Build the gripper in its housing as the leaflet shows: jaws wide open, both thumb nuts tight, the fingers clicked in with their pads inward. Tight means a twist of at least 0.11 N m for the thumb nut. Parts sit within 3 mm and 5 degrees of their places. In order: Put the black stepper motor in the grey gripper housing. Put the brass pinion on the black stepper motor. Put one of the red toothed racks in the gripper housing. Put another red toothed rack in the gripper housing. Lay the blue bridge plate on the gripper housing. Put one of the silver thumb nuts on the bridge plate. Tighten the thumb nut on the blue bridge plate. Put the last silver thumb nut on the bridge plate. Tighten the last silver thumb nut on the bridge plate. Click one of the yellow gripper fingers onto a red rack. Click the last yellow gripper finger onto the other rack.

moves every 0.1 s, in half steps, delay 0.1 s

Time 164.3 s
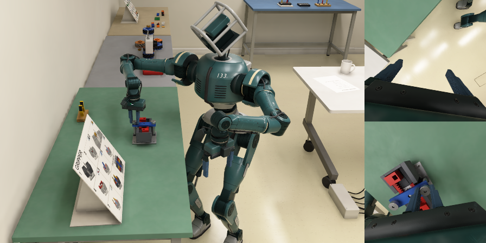C528 R441738698500600500405500533024e426683772 L536721568500600500580500559110e598687605

R500500500500606500500e500496500 Le500502500
R500500500500606500500e499494502
R498500499500606500500e499498502
R498500499500606500500 Le503490499
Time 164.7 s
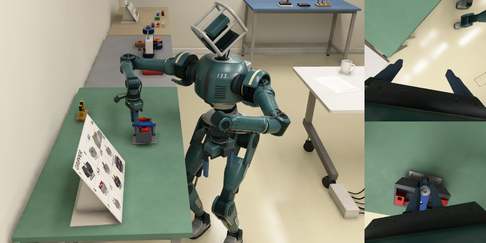C528 R441738698500600500458500591024e426683772 L536721568500600500580500559110e598688605

R498500499500608500500
R497500501500606500500e500496500
R497500501500608500500e501492503
R499500502500602500500
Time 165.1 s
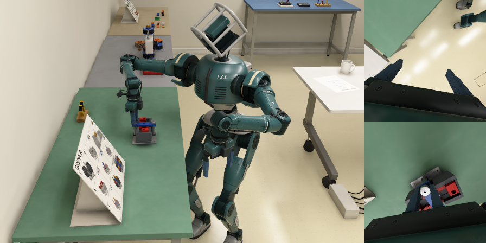C528 R441738698501600500535500594024e426683772 L536721568500600500580500559110e598686605

R500500500500478500500 L500500500
hold
hold
hold
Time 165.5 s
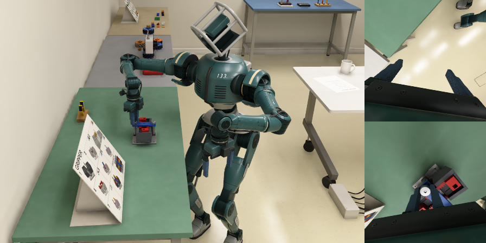C528 R441738698501600500546500589024e426683772 L536721568500600500580500559110e598686605

hold
R500500500500514500500
R500500500500528500500
R500500500500530500500
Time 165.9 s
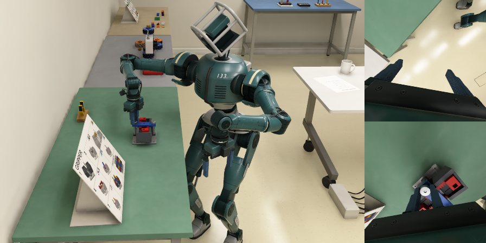C528 R441738698500600500551500586024e426683772 L536721568500600500580500559110e598686605

R500500500500526500500
R500500500500518500500
hold
hold
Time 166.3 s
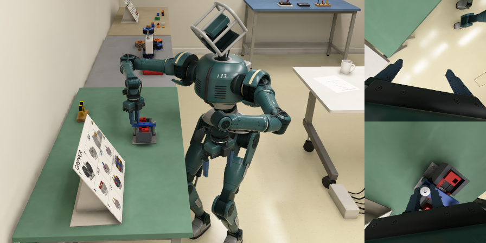C528 R441738698500600500563500578025e426683772 L536721568500600500580500559110e598686605

R500500500500500500515
R500500500500500500509
hold
hold
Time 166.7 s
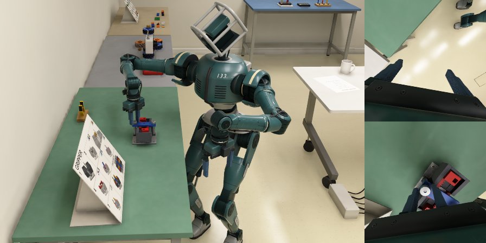C528 R441738698500600500563500577034e426683772 L536721568500600500580500559110e598686605

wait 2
R497472501
R491450507500502500506
R458456533500510500500
R423476563500520500500
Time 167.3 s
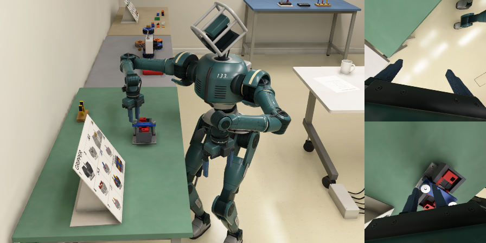C528 R440732699500600499564500577036e427682773 L536721568500600500580500559110e598686605

R405490578500524500500
R402500581500526500500
R400504576500526500500 L500500500
R400504574502526501500
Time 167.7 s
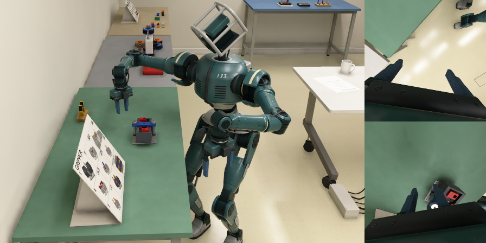C528 R421729714501600499576500565040e433682788 L536721568500600500580500559110e598686605

R401502577502528501500
R402502581502528501500
R402502581499526502500
R403500579499526502500
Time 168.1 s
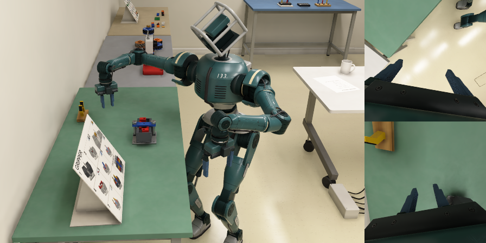C528 R399730732501600500588499548040e437682796 L536721568500600500580500559110e598686605

R403498579502528501500
R403500577502528501500
R405502572501526503500
R407504568501524503500
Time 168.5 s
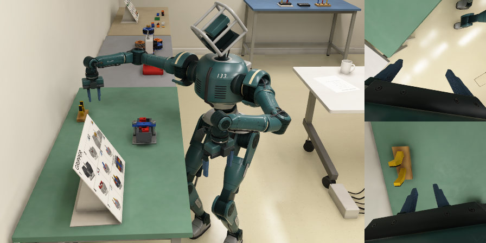C528 R378730749501600499596499529040e437682795 L536720568500600500580500559110e598686605

R420508556501518503500
R438512541501514503500e477496458 Le501500498
R461514524
R479512511501502503500
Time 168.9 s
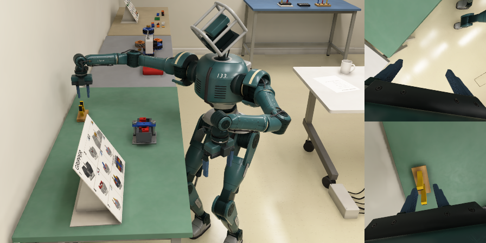C528 R361732763501600499599499514040e432682787 L536720568500600500580500559110e598686605

hold
hold
R499500497500500500500
hold
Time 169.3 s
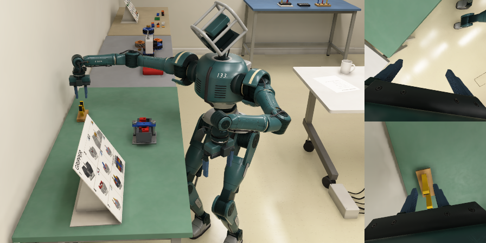C528 R359733764500600500599500514040e431682785 L536721568500600500580500559110e598686605

hold
hold
R498510499
R496524499
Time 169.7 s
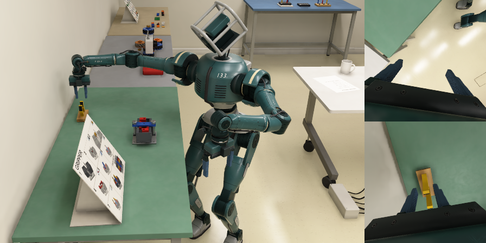C528 R358733764500600500599500513040e431682784 L536721568500600500580500559110e598686605

R496540499
R499550497
R499554497
R498550499500502500500
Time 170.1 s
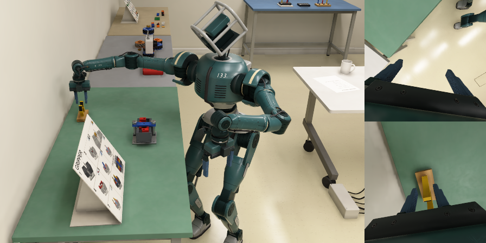C528 R358743764500600500599500513040e430684783 L536720568500600500580500559110e598686605

R499540502
R501526503
R502516501
R500510500
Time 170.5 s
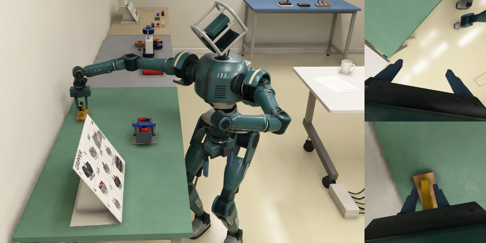C528 R358751764500600500599500512040e430686782 L536720568500600500580500559110e598686605

hold
R500502500
R500500500500500500467
hold
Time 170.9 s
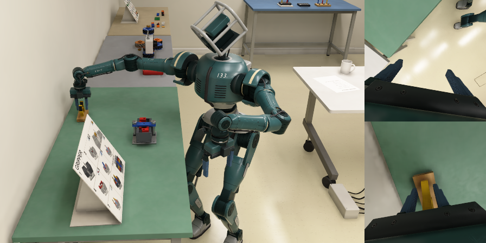C528 R358752764500600500599500513039e430686782 L536721568500600500580500559110e598686605

hold
hold
hold
hold
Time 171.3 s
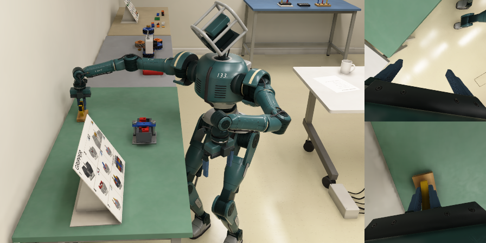C528 R358751764500600500599500513017e430686782 L536721568500600500580500559110e598686605

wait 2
R500500500496500500500
R500498500492500499500
R500494500
R498490499
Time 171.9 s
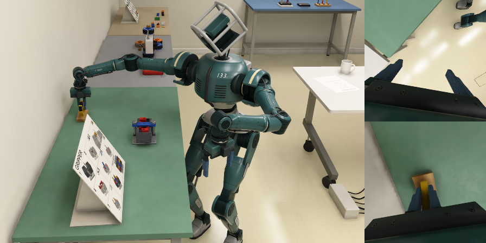C528 R358751764501600497599500513017e430686782 L536720568500600500580500559110e598686605

R501486498
R501482498
R500480500
R500482500
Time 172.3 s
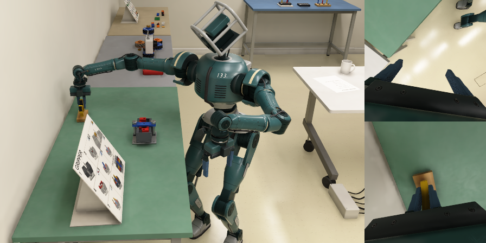C528 R358749764501600497599500513017e430686783 L536720568500600500580500559110e598686605

R500486500
R500492500
R500496500
hold
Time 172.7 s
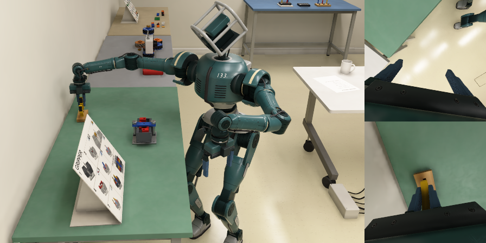C528 R358745764501600496599500513017e430685783 L536721568500600500580500559110e598686605

hold
hold
R500472500500494500500
R503442499500486500500
R509416499500466500500
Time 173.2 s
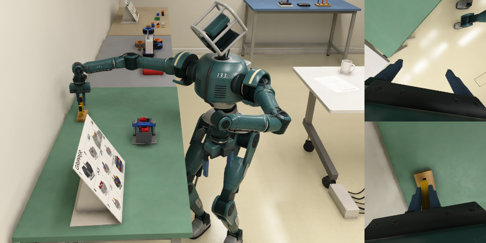C528 R358743764501600496599500514017e430684783 L536721568500600500580500559110e598686605

R518406492500444500500
R543422471500432500500
R568450448500428500500
R583472437501426498500
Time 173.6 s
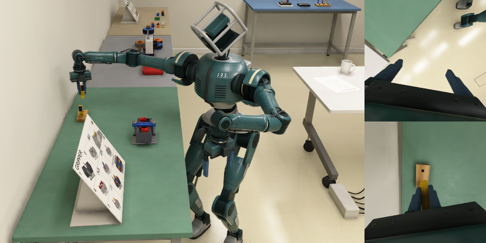C528 R363725761501600496587501549017e432681787 L536721568500600500580500559110e598686605

R588486430501426498500
R590496429501426498500
R590500429501426498500
R587502432499426497500
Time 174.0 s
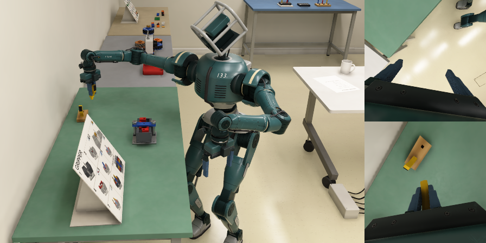C528 R381721746502600499548500588017e436681794 L536721568500600500580500559110e598686605

R586504429499426497500
R585506427499428497500
R588506424499426497500
R588504424500426500500
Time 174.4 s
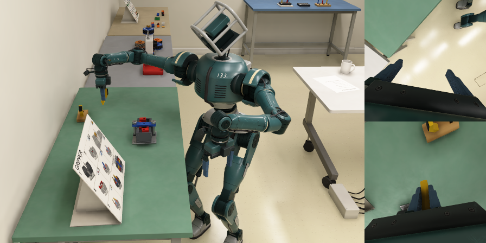C528 R399721731503600500494500600017e436681794 L536720568500600500580500559110e598686605

R586500427500426500500
R586498429499428497500e477496458 Le501500498
R586498429499428497500e476494451
R588498430500426500500e475496442
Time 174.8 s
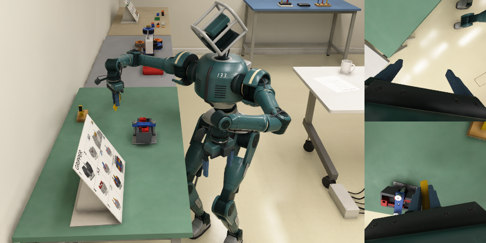C528 R418721715502600502442500581017e432681786 L536720568500600500580500559110e598686605

R588502434500428500500e477498434
R586502434498428499500
R584502433498430499500
R577510441501436498500
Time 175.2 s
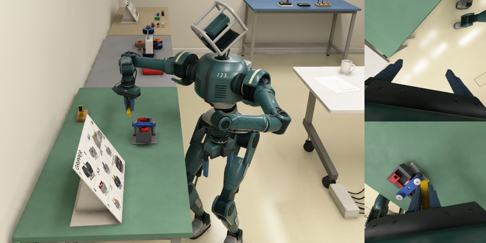C528 R437721699500600502407499537017e426681771 L536721568500600500580500559110e598686605

R565520451501446498500
R545526465498464499500
R525528477498482499500
R511526487500492500500
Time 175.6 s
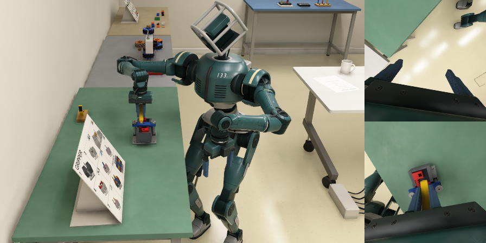C528 R451725688500600503400500498017e424682756 L536721568500600500580500559110e598686605

R503520492
R501512498
R500504500
hold
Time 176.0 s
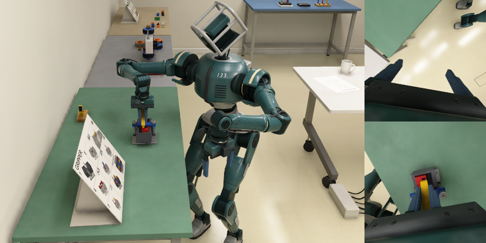C528 R453729686500600503400500494017e424684754 L536721568500600500580500559110e598686605

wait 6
R501506496
R502510494
R503514497
R503512499
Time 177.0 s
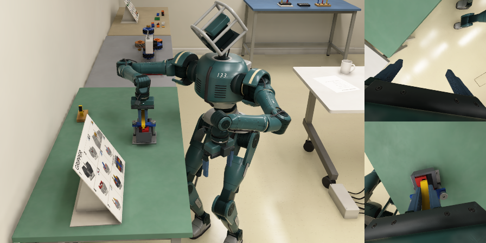C528 R453730686499600503400500494017e424685753 L536721568500600500580500559110e598686605

R500508500
hold
R500500500
hold
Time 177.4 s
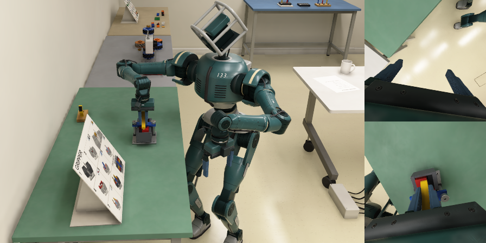C528 R453732686500600503400500494017e424685753 L536721568500600500580500559110e598686605

R500500500
R500506500
R500512500
R500512500
R500508500
hold
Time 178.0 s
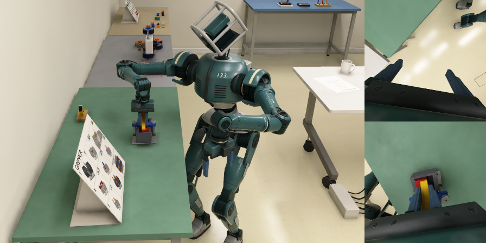C528 R453734686500600503400500494017e424686753 L536721568500600500580500559110e598686605

hold
hold
R501500498
R499496497
hold
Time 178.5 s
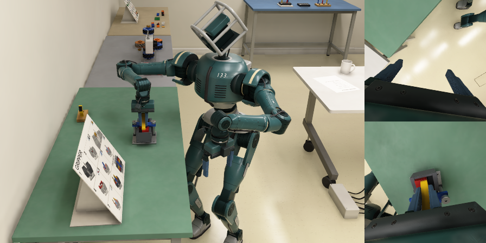C528 R453734686499600503400500494017e424686753 L536721568500600500580500559110e598686605

hold
hold
R501498503
hold
hold
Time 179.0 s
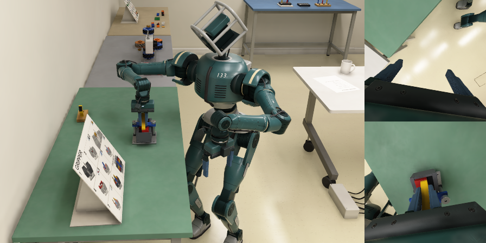C528 R453734686499600502400500494017e424686753 L536721568500600500580500559110e598686605

R502498501500500500514
R502498501501500498511
hold
hold
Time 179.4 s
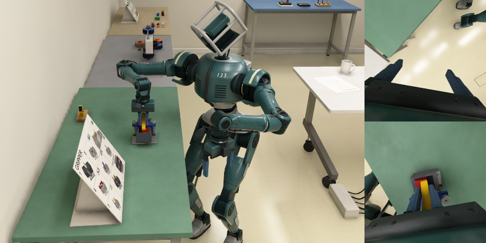C528 R453734686500600502400500494026e424686753 L536720568500600500580500559110e598685605

hold
hold
R498476499
R499448497e498472493
R501418496
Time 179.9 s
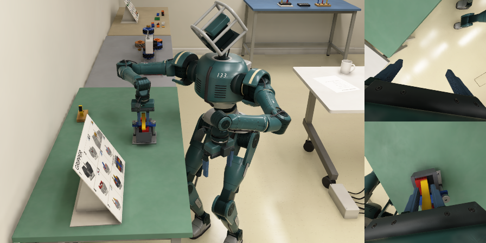C528 R453732686500600503400500494028e424685753 L536721568500600500580500559110e598686605

R495404502500500500512
R461428526
R423468553500498500500
R404498565
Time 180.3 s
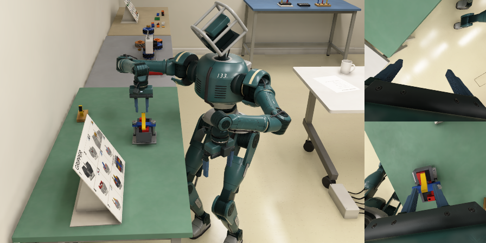C528 R450714687500600502400500494040e424678755 L536721568500600500580500559110e598686605

R399514565500498500500
R397520565
R399522565499498502500
R399522565499496502500
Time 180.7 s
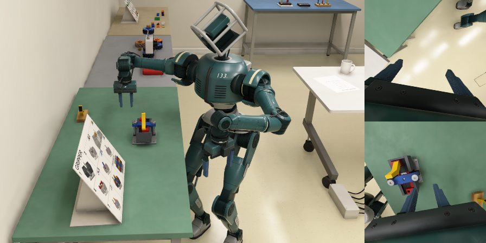C528 R428716702500600502400501493040e427681774 L536721568500600500580500559110e598686605

R397520566
R398518569500498500500
R398518569
R400520568499498502500
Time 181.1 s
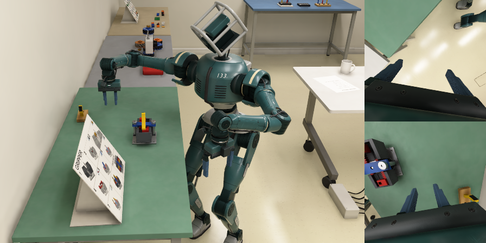C528 R406720717501600501400501491040e431682785 L536721568500600500580500559110e598686605

R401520566
R399520565499498502500
R398520563499496502500
R402520558e488498474
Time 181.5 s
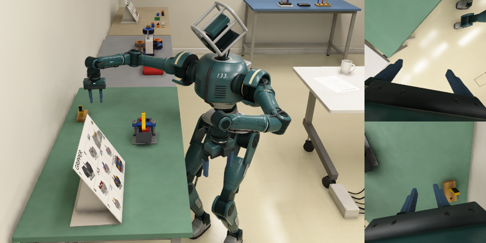C528 R384725732501600500401501489040e433682788 L536721568500600500580500559110e598686605

R406520553e483496464 Le503496499
R420524543500498500500
R440524531
R463522518
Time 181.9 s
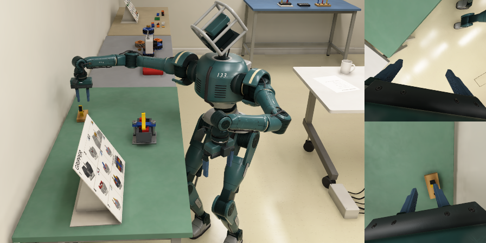C528 R364729744501600500401501488040e429682781 L536721568500600500580500559110e598685605

R483518506
R494510500501500503500
R499504497
hold
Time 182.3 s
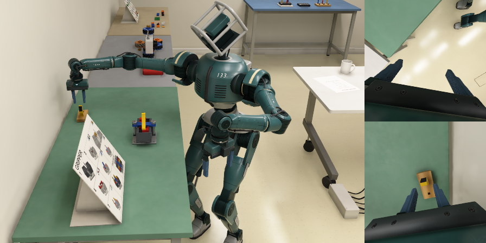C528 R359733747501600500401501487040e428683777 L536720568500600500580500559110e598685605

hold
hold
R501510498500498500500
R503524497
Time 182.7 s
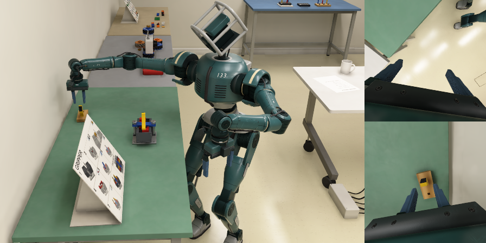C528 R359733747500600500401500487040e428683777 L536720568500600500580500559110e598685605

R506540496500498500500
R505550498
R504556501
R500554504
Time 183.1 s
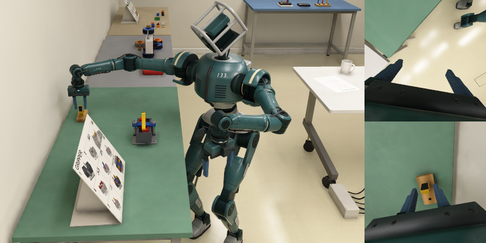C528 R360743746500600501401500486040e428685778 L536721568500600500580500559110e598685605

R499542502
R500528500
R501516498
R499510497
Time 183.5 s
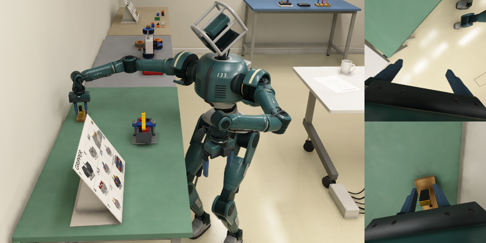C528 R360751747500600501401500486040e428687778 L536721568500600500580500559110e598685605

hold
hold
R500500500500500500467
hold
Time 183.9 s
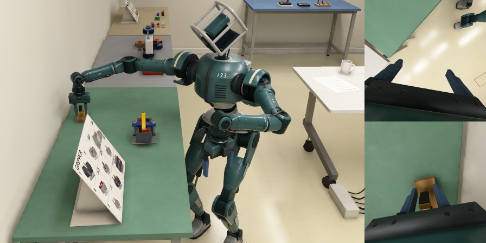C528 R360752746500600500401500486040e428688777 L536721568500600500580500559110e598685605

hold
hold
hold
hold
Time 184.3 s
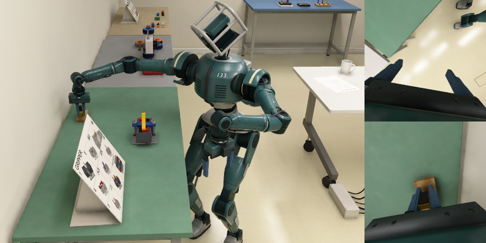C528 R360752747500600500401500486018e428688777 L536721568500600500580500559110e598685605

hold
hold
R499496502496500500500
R499494502492500499500
R501492503
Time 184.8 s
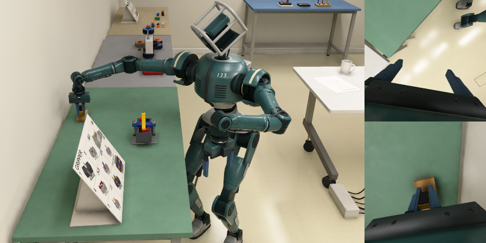C528 R360752747500600498401500486017e428688778 L536721568500600500580500559110e598685605

R501490503498500499500
R500484500
R499480497
R501480498
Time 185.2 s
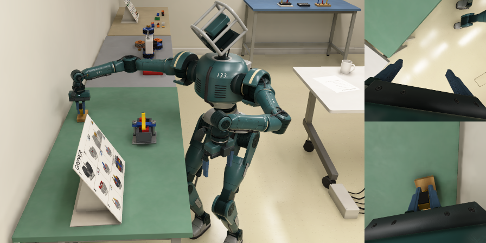C528 R360749747500600497401500486017e429687779 L536721568500600500580500559110e598685605

R501482498
R500488500
R499494502
hold
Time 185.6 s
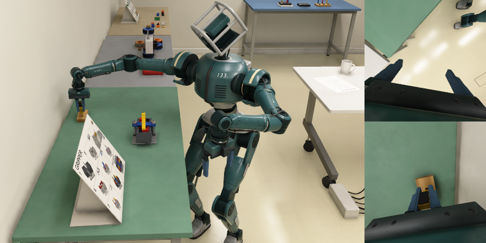C528 R360746747500600497401500486017e429686779 L536721568500600500580500559110e598685605

hold
hold
R518486492
R541474481
R572468471500502500500
